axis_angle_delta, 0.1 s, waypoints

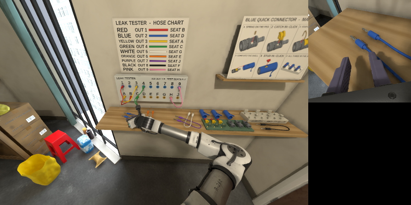R 806 129 886, 70 57 -43, 63 -78 -2, 32. Base. Camera 260 -5 1365, 84 -5 -54, -6 -100 0

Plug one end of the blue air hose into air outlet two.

position: 0.5 0.2 -0.1; rotation: -0.10 -0.47 -0.87 0.1
